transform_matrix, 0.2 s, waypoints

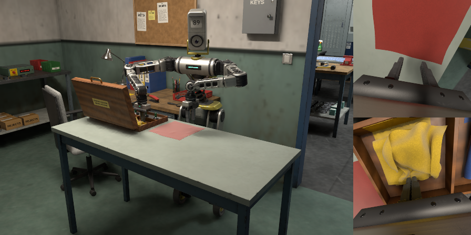R 419 -226 27, 1 0 -100, -16 -99 0, 2. L 423 136 94, 0 0 -100, -99 16 0, 44. Base. Camera 2037 950 680, -83 -47 -30, -49 87 -1
right matrix: 0.988 -0.157 0.006 0.419 -0.157 -0.988 0.003 -0.226 0.005 -0.004 -1.000 0.027; gripper: 0.002
left matrix: -0.161 -0.987 0.004 0.423 -0.987 0.161 -0.001 0.136 0.000 -0.004 -1.000 0.094; gripper: 0.044
base: 0.000 0.000 0.000

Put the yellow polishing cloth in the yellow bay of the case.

right matrix: 0.988 -0.157 0.006 0.419 -0.157 -0.988 0.004 -0.226 0.006 -0.005 -1.000 0.024
left gripper: 0.054
